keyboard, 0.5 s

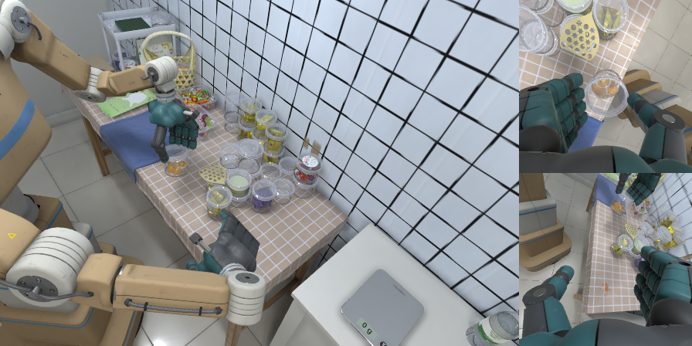R -21 746 425, -26 63 73, 67 -43 61, 124, tips 0 -76 181, 43 74 184, 14 74 184, -14 74 184, -43 74 184. L -195 786 818, 11 98 -19, -40 -14 -91, 81, tips 0 56 180, 43 -51 184, 14 -51 184, -14 -51 184, -43 -51 184. Camera 990, 9 73 68, 99 -13 0

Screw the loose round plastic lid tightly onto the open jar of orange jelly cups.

R> a31 f30 w92 i24 e18 j17 z2 thumb 0 -5 -1 index 0 2 0 middle 0 2 0 ring 0 2 0 little 0 2 0 L> d69 r41 s66 k13 q28 j5 x15
